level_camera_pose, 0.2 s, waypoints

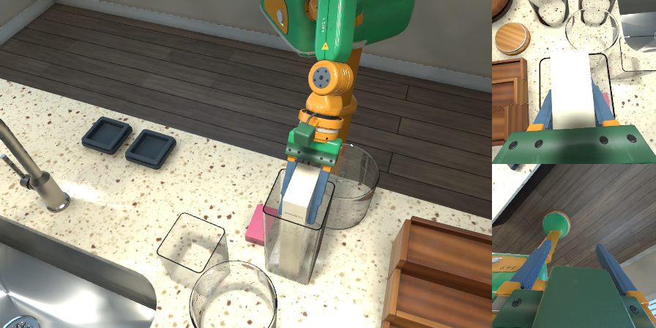R -175 381 1035, 0 100 0, -38 0 92, 80. L 62 581 350, -22 82 -53, -93 0 38, 40. Camera 788, -4 79 62, 100 5 0
R456595509500600500462500592080 L515645338478582447407500538040

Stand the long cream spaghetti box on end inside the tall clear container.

L515645337478582447407500538029
